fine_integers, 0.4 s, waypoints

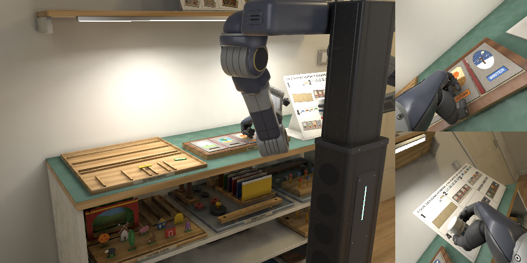R 326 -423 1002, 89 40 -23, 41 -91 0, 32, tips 15 22 124, 23 69 125, 6 70 125, -10 42 57, -22 41 53. L 435 -142 863, 0 0 -100, -100 -1 0, 11, tips 17 -28 107, 17 -66 108, 6 -43 74, -10 -41 66, -21 -39 59. Base. Camera -711 851 1337, 82 -51 -28, -53 -85 -1
32611,-42330,100234,-22287,-4713,-17649,3208,1484,2228,12411,2298,6919,12514,633,6953,12499,-968,4249,5732,-2150,4086,5255,43500,-14165,86314,-22363,22047,61,1104,1747,-2847,10679,1740,-6571,10793,605,-4333,7395,-972,-4055,6590,-2142,-3896,5914,0,0,0

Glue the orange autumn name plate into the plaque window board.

32618,-42343,100240,-22264,-4751,-17637,1713,1550,2911,12305,2243,6514,12476,654,6620,12414,-976,4269,5716,-2118,4087,5254,42811,-14184,86571,-22200,22210,28,1125,1744,-2853,10763,1736,-6551,10784,572,-4365,7365,-971,-4056,6616,-2127,-3898,5923,-10,-2,0
